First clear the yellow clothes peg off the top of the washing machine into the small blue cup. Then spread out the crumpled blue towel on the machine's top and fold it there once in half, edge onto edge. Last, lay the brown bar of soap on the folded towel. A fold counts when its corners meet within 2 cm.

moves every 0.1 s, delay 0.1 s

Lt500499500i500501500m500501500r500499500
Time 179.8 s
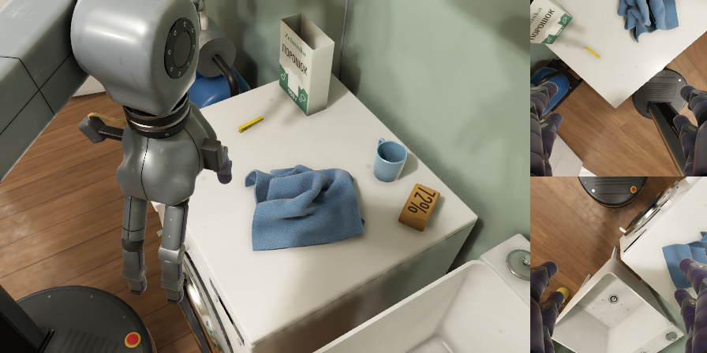C551 R476627331500600500526500597151t522413676i522587676m478587676r478413676e414575243 L470624441500600500474500403151t522588676i522412676m478412676r478588676e383583495

L503507504500497499500t500491500i500509500m500509500r500491500
L509518509501491498500t500488500i500512500m500512500r500488500
L514528514501486497500t500489500i500511500m500511500r500489500
L517535518501484496500t500492500i500511500m500511500r500489500
L518538520501483495500t500495500i500511500m500511500r500489500
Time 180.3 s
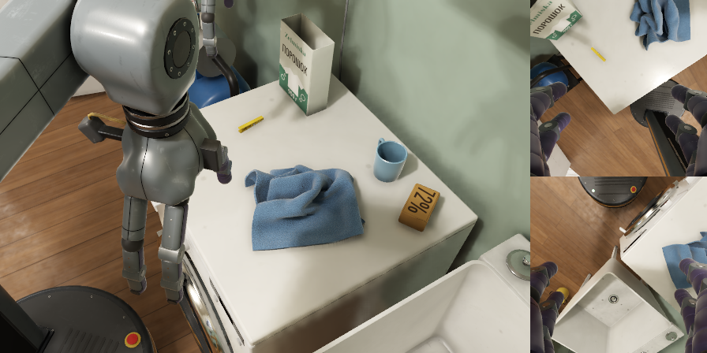C551 R476627331500600500526500597151t522413676i522587676m478587676r478413676e414575243 L475633445503600502489502401131t522575676i522425676m478425676r478575676e381582495

L518538520501482494500t500495500i500511500m500511500r500489500
L517538520501482495500t500494500i500511500m500511500r500489500
L518538520501482495500t500493500i500511500m500511500r500489500
L519539520501482494500t500492500i500511500m500511500r500489500
L519539520501482494500t500492500i500512500m500512500r500488500e506506501
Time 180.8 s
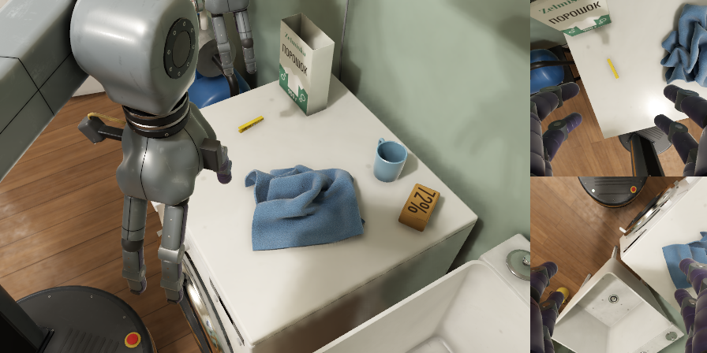C551 R476627331500600500526500597151t522413676i522587676m478587676r478413676e414575243 L485655457510599506524503403104t522565676i522442676m478442676r478558676e381580495

L519538519501482495500t500491500i500512500m500512500r500488500
L519538519501482495500t500491500i500512500m500512500r500488500
L518538519501482494500t500491500i500512500m500512500r500488500
L517538518502482494500t500491500i500512500m500512500r500488500
L513538514501486496500t500489500i500512500m500512500r500488500
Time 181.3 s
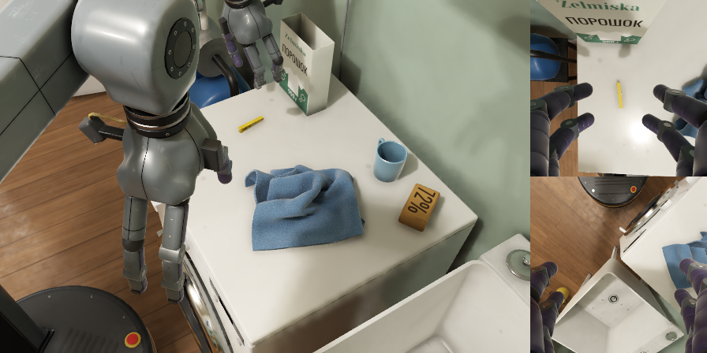C551 R476627331500600500526500597151t522413676i522587676m478587676r478413676e414575243 L495676468516598512555501417073t522551676i522459676m478459676r478541676e387584495

L508538508501493498500t500488500i500511500m500511500r500489500
L504533503501497498500t500488500i500506500m500506500r500494500
L501528500t500488500i500504500m500504500r500496500
L499517500t500499499i500502499m500502499r500498499
L499507500t500492498i500514496m500514496r500486496
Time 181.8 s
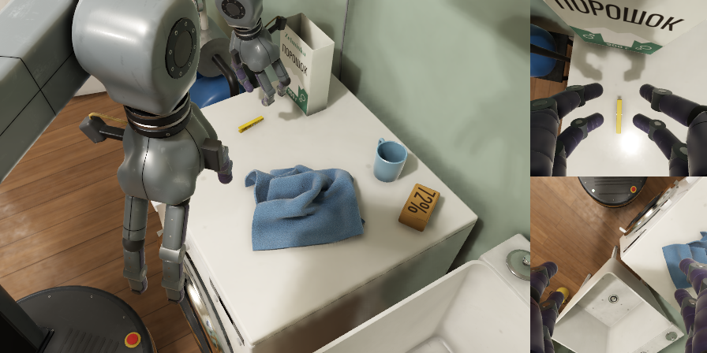C551 R476627331500600500526500597151t522413676i522587676m478587676r478413676e414575243 L498694471517597515564500423043t522534676i522471676m478471676r478529676e394589495

Lt500495500i500501500m500501500r500499500
Lt500496501
Lt500500501i500497502m500497502r500503502
L500508500t500494498i500512497m500512497r500488497
L500520500t500494500i500504500m500504500r500496500
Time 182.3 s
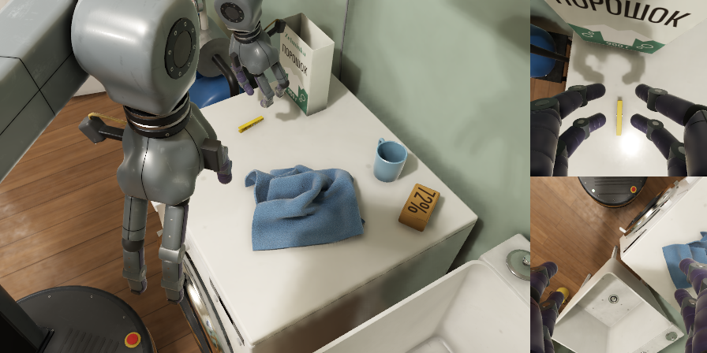C551 R476627331500600500526500597151t522413676i522587676m478587676r478413676e414575243 L498695471518597515564500423036t522530676i522474676m478474676r478526676e395589495

L500528500
L500528500t500498501
L500523500t500493498i500510497m500510497r500490497
L499517500t500499500i500499500m500499500r500501500
L499510499
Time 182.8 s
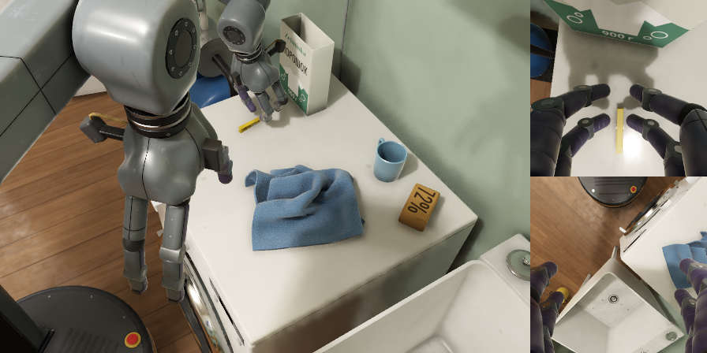C551 R476627331500600500526500597151t522413676i522587676m478587676r478413676e414575243 L498709471517597515564500423018t522520675i522483674m478483674r478517674e399594494

hold
hold
hold
L500500500
L500502500
L500504500
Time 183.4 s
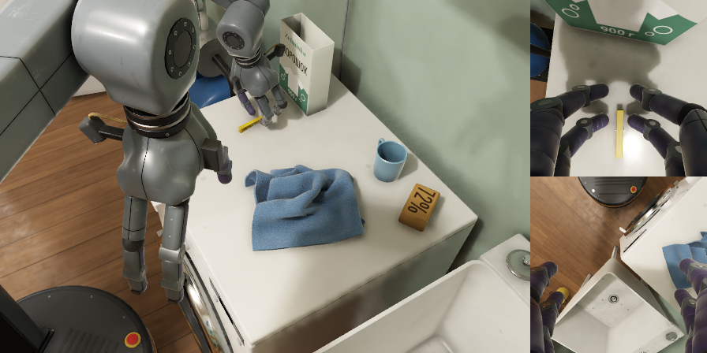C551 R476627331500600500526500597151t522413676i522587676m478587676r478413676e414575243 L498710471517597515564500423025t522522676i522478675m478478675r478522675e400595494

L500504500
L500504500
L500500500
Lr500501501
hold
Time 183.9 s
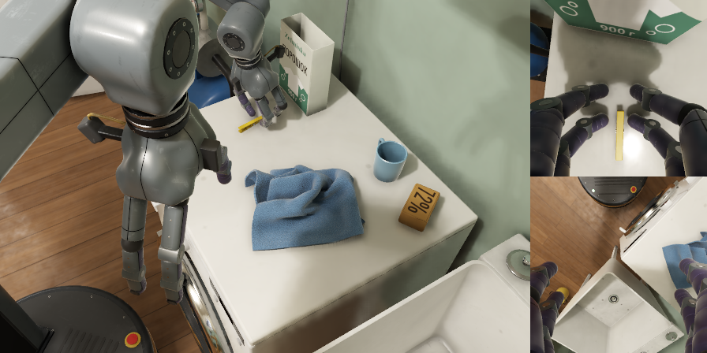C551 R476627331500600500526500597151t522413676i522587676m478587676r478413676e414575243 L498711471517597515564500423025t522522676i522478675m478478675r478522675e400595494

hold
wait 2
Lt500496500i500503500m500503500r500496500
Lt500495500i500504500m500504500
Lt500495500r500495500
L499500500t500495500i500504500m500504500r500495500
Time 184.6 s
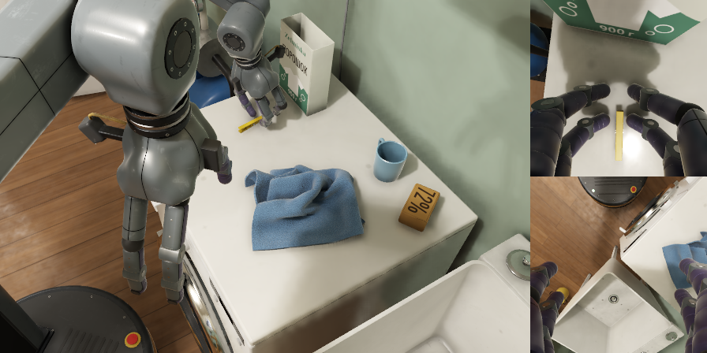C551 R476627331500600500526500597151t522413676i522587676m478587676r478413676e414575243 L499711471517597515564500423019t522519676i522481675m478480676r478519676e400595494

Lt500495500i500504500m500504500r500495500
Lt500495500i500504500m500504500r500495500
Lt500495500i500504500m500504500r500495500
Lt500495500i500504500m500504500r500495500
Lt500495500i500504500m500504500r500495500
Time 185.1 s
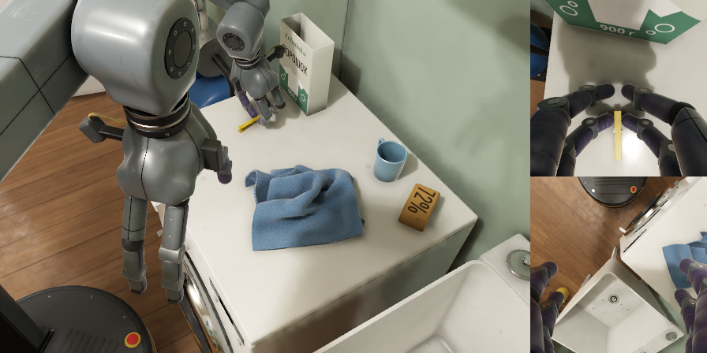C551 R476627331500600500526500597151t522413676i522587676m478587676r478413676e414575243 L498711471517597515564500423006t522511676i522486676m478485676r478513676e400595494

Lt500495500i500504500m500499500r500500499
Li500504501m500499500r500501500
Li500504501
Li500505500
Lt500495498i500505497m500506498r500494498
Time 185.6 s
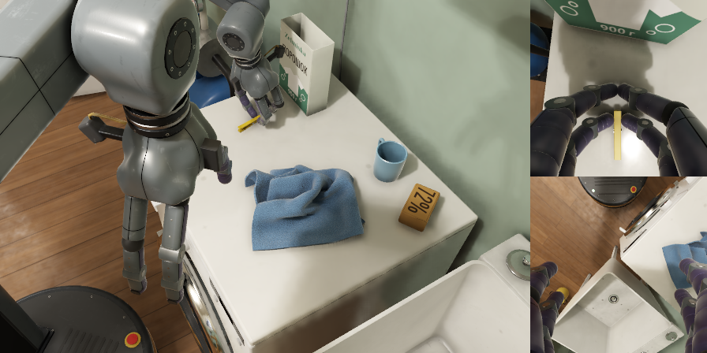C551 R476627331500600500526500597151t522413676i522587676m478587676r478413676e414575243 L498711471517597515564500423000t522507677i522490677m478485676r478513676e400595494

Lt500496498m500505498r500495498
R500500500t500504500i500496500m500496500r500504500 L500499500t500495498i500504497m500506498r500494498
R500502502501503501500t500512500i500488500m500488500r500512500 L498489499i500505498
R500505504502507503500 L497477497
R501507507503511505500t500509500i500489500m500489500r500511500 L496466495
R501509509504514506500t500506500i500489500m500489500r500511500 L498460492i500505498
R501511510504515506500t500505500i500489500m500489500r500511500 L507464489501503496500
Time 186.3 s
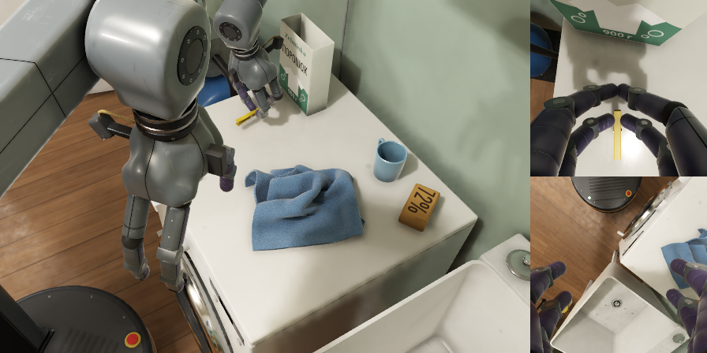C551 R477629333496600503535499594131t522425676i522575676m478575676r478425676e415577244 L497703470518597515564500423000t522505676i522490676m478486676r478512676e397591494

R502511510504515506500t500506500i500489500m500489500r500511500 L517473486502507491500t500497498
R502511509504516506500t500507500i500489500m500489500r500511500 L526481482503510488500i500504498
R502511509504516506500t500508500i500489500m500489500r500511500 L531486480504511486500
R502510510504515506500t500508500i500489500m500489500r500511500e502503502 L534489478504511486500
R502510510504515505500t500508500i500489500m500489500r500511500 L534489478503511486500
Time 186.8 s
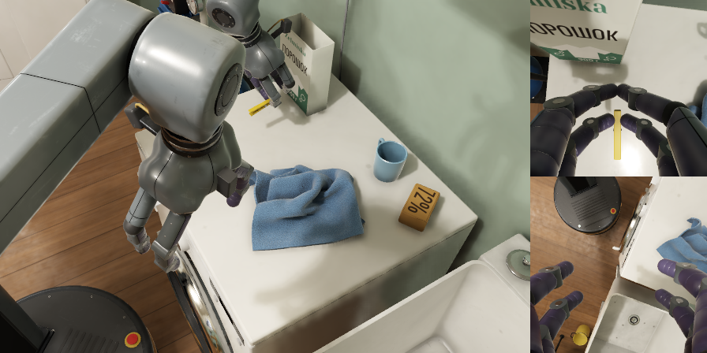C551 R477635338486598512562499579104t522435676i522558676m478558676r478442676e418581246 L508688462536592516552494415000t522506676i522490676m478486676r478512676e395589494

R502510510505515505500t500509500i500489500m500489500r500511500 L534489479503511485500t500498499
R503511510506515505500t500509500i500488500m500488500r500512500 L533489479503511485500
R505510511506515503500t500509500i500488500m500488500r500512500 L533489479504511485500
R506510512507515502500t500510500i500488500m500488500r500512500 L534489479504511485500
R505511513507516502500t500511500i500488500m500488500r500512500 L534490479503511485500
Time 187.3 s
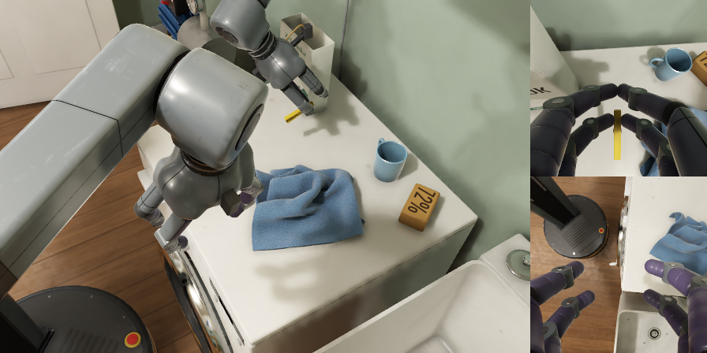C551 R479640345483595526582499558073t522449676i522541676m478541676r478459676e419584246 L528682450562578511531489406000t522506676i522490676m478486676r478512676e401594493

R506511513507516502500t500512500i500494500m500494500r500506500 L534490480503511485500
R506510513507515502500t500512500i500495500m500495500r500505500e497505495 L534490480504511485500
R506510513507515502500t500504499i500498499m500498499r500502499 L534490480504511485500
R506509513508515501500t500507498i500487497m500487497r500513497 L534490479504511485500
R506510513508515501500t500504500i500499500m500499500r500501500 L534490480504511485500
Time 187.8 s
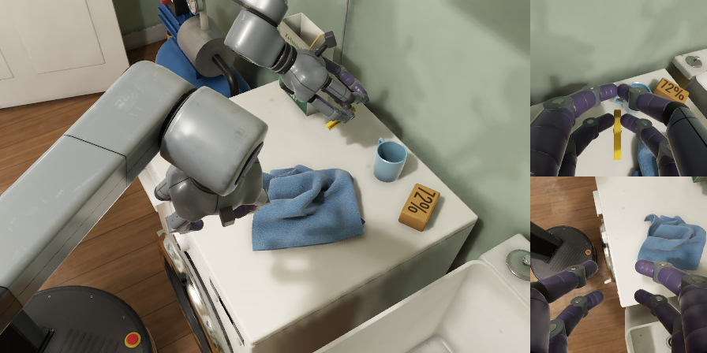C551 R482646353489590542595497531046t522465676i522530676m478530676r478470676e418588244 L548675439581558501508491401000t522506676i522490676m478486676r478512676e409601491

R506511513507515502500t500506499i500493498m500493498r500507498 L534490480503511486500i500503499
R506511512507515502500t500513497i500486495m500486495r500514495 L532491481503511486500
R505509511506514501500t500501501i500504501m500504501r500496501 L528496485503509488500e516513490
R504507510505512501500 L522503488502507491500
R503505508505509501500t500494502 L515509492501504495500e509517492
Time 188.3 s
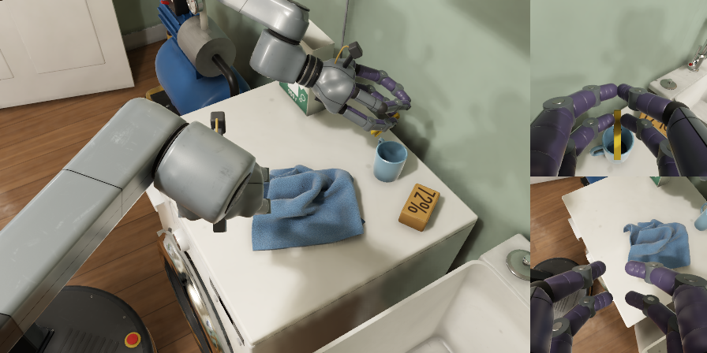C551 R486652360500584555600499503022t522476674i522517672m478517672r478483672e416593241 L566670428592537487486498401000t522506676i522490676m478486676r478512676e417610486

R502505506504507500500 L508517497e504523493
R501503504502504500500i500502500m500502500r500498500 L504514501e500518496
hold
hold
Lt500498499
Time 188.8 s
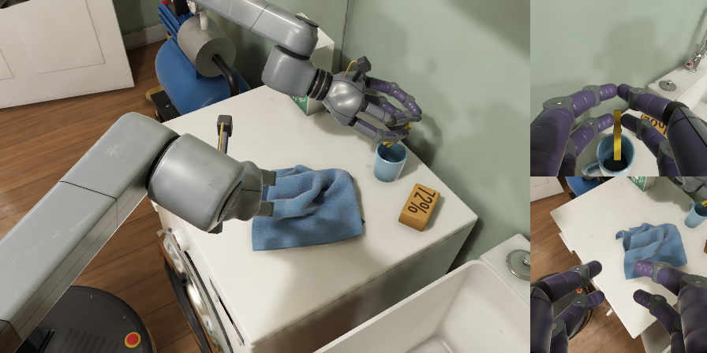C551 R487654364505581559600500492040t522470676i522529676m478529676r478471676e416595241 L571675426593533484483500401000t522506676i522490676m478486676r478512676e420618483

hold
hold
L499508501e496511499
L497516502e494521497
L496521503e493524496
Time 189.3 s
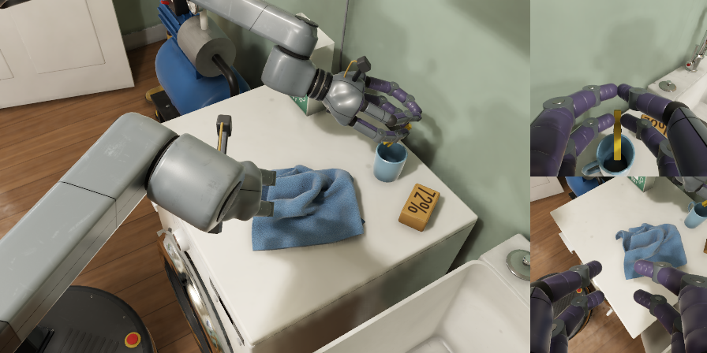C551 R487654363505581559600500492040t522470676i522529676m478529676r478471676e416595240 L571676426593533484483500402000t522506676i522490676m478486676r478512676e419619483

L498522502e492527494
L499527501e493531491
L499526501e494528491
L500520501e495521492
L500511500e497512495
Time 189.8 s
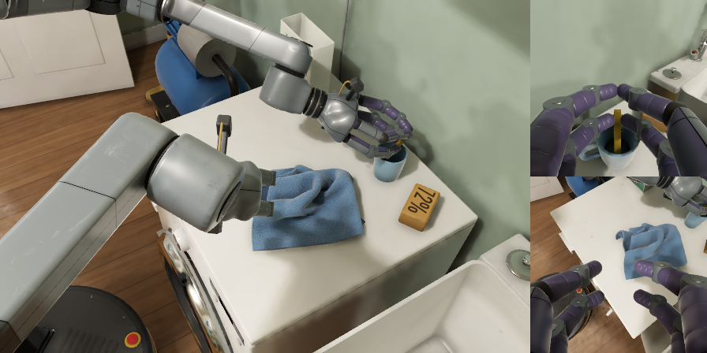C551 R487654363505581559600500492040t522470676i522529676m478529676r478471676e416595240 L569689427593533484483500402000t522506676i522490676m478486676r478512676e416633480

Le499505498
hold
hold
hold
hold
hold
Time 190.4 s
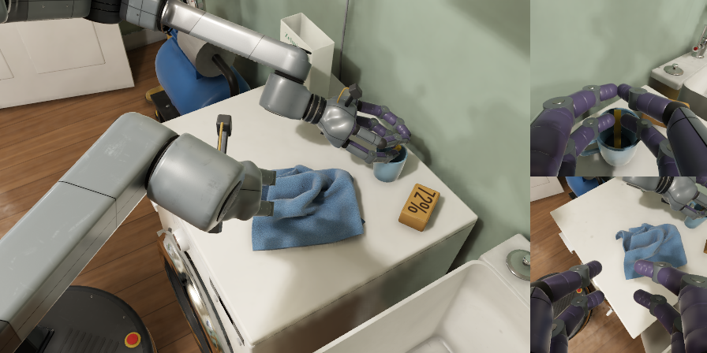C551 R487654364505581559600500492040t522470676i522529676m478529676r478471676e416595241 L569692427593533484483500401000t522506676i522490676m478486676r478512676e415637478

L500499499
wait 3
Lt500499499i500502499m500504499r500496499
Lt500505499i500498499m500501499r500500499
Lt500512500i500492500m500497500r500505500
Lt500514501i500489501m500495500r500507500
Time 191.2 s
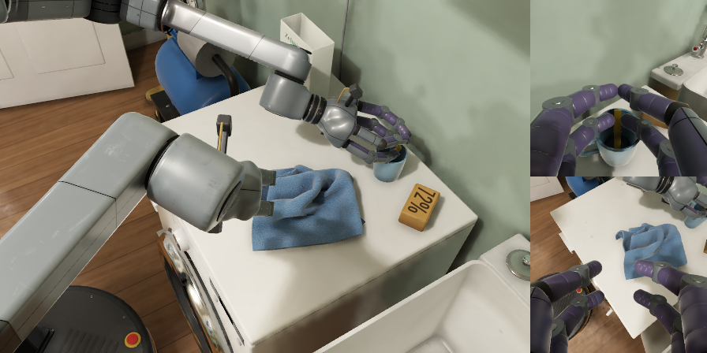C551 R487654363505581559600500492040t522470676i522529676m478529676r478471676e416595240 L570692427593533484483500401000t522509675i522489675m478486676r478513676e415637478

Lm500494500r500507500
Lm500496500
Lt500501500i500499500r500502500
hold
Lt500499500
hold
Lt500499500i500501500
hold
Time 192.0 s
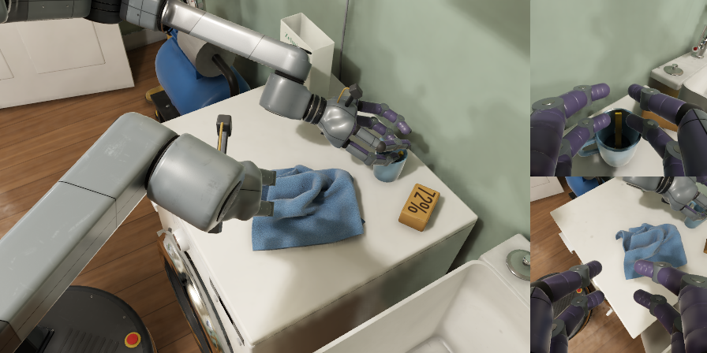C551 R487654363505581559600500492040t522470676i522529676m478529676r478471676e416595240 L569692427593533484483500401020t522520676i522480676m478480676r478520676e415637478

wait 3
R502506503501503500500t500501500i500499500m500499500r500501500 L494489501
R504512506502507499500 L487477502e486494510
R504517508502509499500 L480467503e478495513
R506520510503510498500 L474466503e476489516
R507522511504511498500 L469474500500499503500e480476519
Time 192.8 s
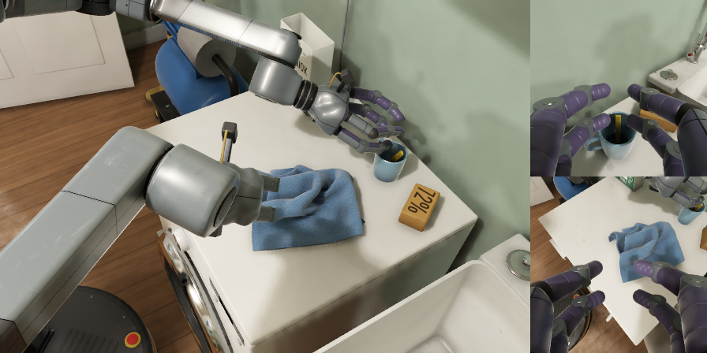C551 R490659366512579560598500482038t522471676i522529676m478529676r478472676e416596241 L563681428593533484483500401020t522520676i522480676m478480676r478520676e409634482

R507521511504511498500 L465486496501499507500e486465519
R506518509503510498500 L466494494501499509500e491464515
R504515507502508498500 L470499494501499508500
R504513506502507499500e502503503 L473502495501499507500e493480507
R504513506502507499500e502504503 L472504494501499508500e487496505
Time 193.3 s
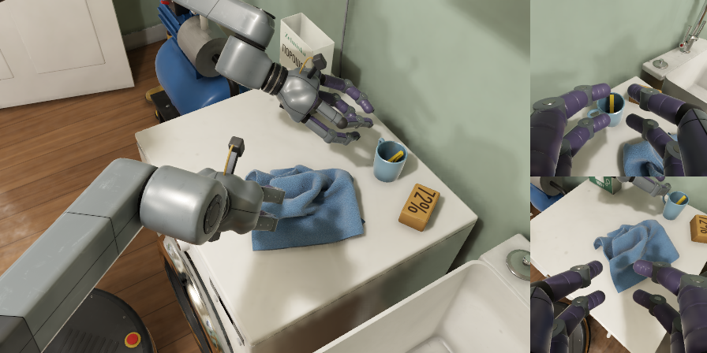C551 R493669372524576561594498465038t522471676i522528676m478528676r478472676e418599243 L545676426589544486485499401020t522520676i522480676m478480676r478520676e401618491

R506515507502508498500e503509504 L466505494501498509500e477513503
R506518509503509498500 L460505494501498510500e472517502
R506519511504510498500 L456505494502498511500
R506521511504511498500 L454505493502498512500
R506522511503511498500 L454506492501498512500
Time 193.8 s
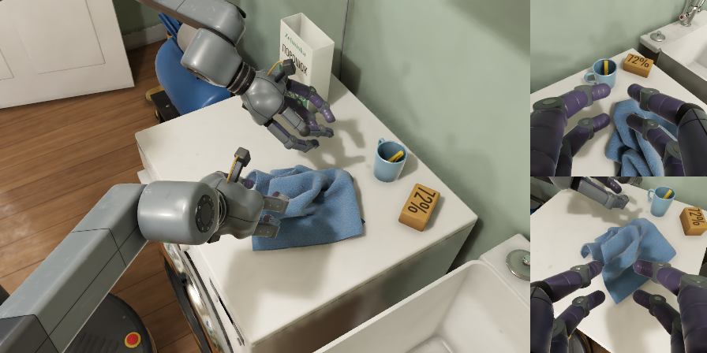C551 R497679377536572560586499450038t522471676i522528676m478528676r478472676e419606246 L524679422580559490488499401020t522520676i522480676m478480676r478520676e389623492

R507521510503511498500 L456506492501498512500
R507519509503510498500 L460505493502498511500
R506516508503509498500e497528509 L465504494502498509500
R505513506502507498500 L472504495501499508500
R503510505502505499500 L478503496501499507500
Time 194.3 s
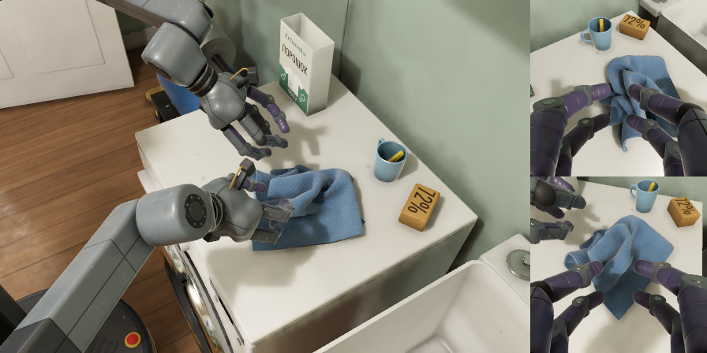C551 R501689382548568555576500435038t522471676i522528676m478528676r478472676e419623251 L502682419568573494491500400020t522520676i522480676m478480676r478520676e377627492

R502506503501504499500 L486502497
hold
hold
hold
R500508500 L494511500499500496500t500502500i500497500m500498500r500502500
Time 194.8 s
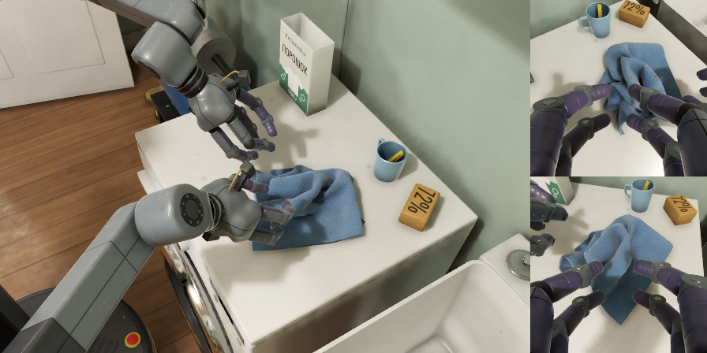C551 R501691383551567554573500432038t522471676i522528676m478528676r478472676e418629253 L497683418564576495492500400020t522520676i522480676m478480676r478520676e375627492

R500516500 L489522501499501492500t500507500i500493500m500493500r500507500e464518491
R499520500 L485527501499502489500e450530481
R499519500 L485527500499502488500e444535472
R499521499 L486528500498501488500e443535464
R500520499 L489527500498501489500e449530462
